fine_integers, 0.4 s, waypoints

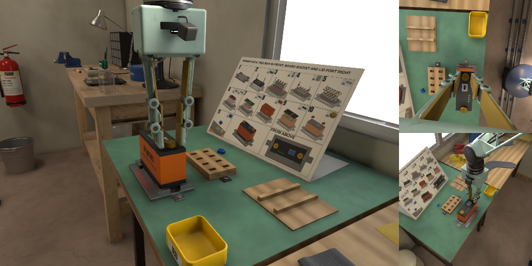R 818 -249 133, 0 0 -100, -100 9 0, 34. Camera 620 -736 325, 46 82 -34, 88 -48 2
81843,-24916,13335,-21167,23204,52,3371

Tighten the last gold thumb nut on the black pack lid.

81843,-24914,13288,-27595,15027,54,3375
